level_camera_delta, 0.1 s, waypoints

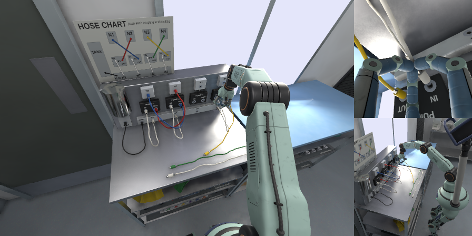R 288 566 695, -6 98 19, -71 -18 68, 1, tips 0 -7 134, 10 5 135, -6 2 134. Base. Head -15 45. Camera 696, 0 71 71, 100 0 0

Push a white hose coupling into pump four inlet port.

R499499507500500500499t500508495i487494491m511495491 B500500501 E499500
